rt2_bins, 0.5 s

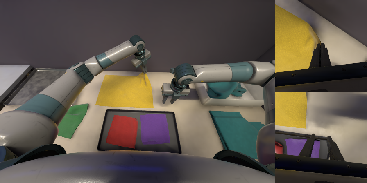R 433 -181 111, 5 0 -100, -1 -100 0, 40. L 696 -38 115, 17 -22 -96, 58 -76 28, 2. Base. Camera 128 1 662, 56 2 -83, 3 -100 0

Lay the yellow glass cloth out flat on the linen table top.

0 128 128 128 128 128 128 175 149 101 89 114 117 129 247 128 128 128
